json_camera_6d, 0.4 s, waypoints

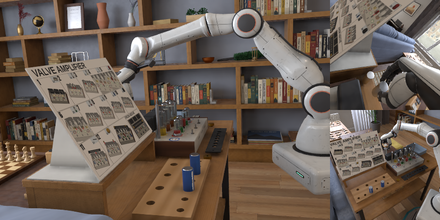R -183 30 1270, 6 98 20, -90 14 -42, 28, tips 22 39 176, 34 88 178, 9 87 177, -14 58 81, -30 58 74. Base. Camera 1178, -6 -98 -20
{"arm": {"position": [-0.183, 0.030, 1.270], "rotation": [0.437, 0.151, -0.887, -0.897, 0.138, -0.419], "gripper": 0.028, "thumb": [0.022, 0.039, 0.176], "index": [0.034, 0.088, 0.178], "middle": [0.009, 0.087, 0.177], "ring": [-0.014, 0.058, 0.081], "little": [-0.030, 0.058, 0.074]}, "base": [0.000, 0.000, 0.000]}

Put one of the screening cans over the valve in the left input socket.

{"arm": {"position": [-0.188, -0.057, 1.253], "rotation": [0.461, 0.140, -0.876, -0.885, 0.143, -0.443], "gripper": 0.013, "thumb": [0.023, 0.065, 0.169], "index": [0.032, 0.074, 0.174], "middle": [0.008, 0.076, 0.173], "ring": [-0.014, 0.060, 0.079], "little": [-0.030, 0.059, 0.072]}, "base": [0.000, 0.000, 0.000]}
